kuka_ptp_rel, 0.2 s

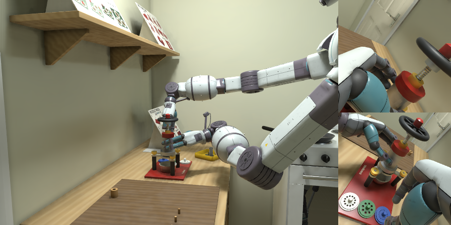R joints 91 38 -78 50 117 -80 -87, 836 -313 167, 0 0 -100, -5 100 0, 15, tips 22 33 153, 23 83 155, 9 54 93. L joints 53 -4 -63 79 -44 -102 161, 766 -131 150, 94 -4 -34, -4 -100 0, 56, tips 22 -21 153, 34 -97 154, 9 -98 154. Torso joints 524. Base. Camera 282 1089 457, 37 -92 -12, -93 -37 -1

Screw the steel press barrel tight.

R: GRIP(15.0)
L: GRIP(57.6)
L: SET_thumb({thumb_x 0.1, thumb_y 0.3, thumb_z 0.3})
L: SET_index({index_x 0.0, index_y 1.5, index_z 0.7})
L: SET_middle({middle_x 0.6, middle_y 1.5, middle_z 0.1})
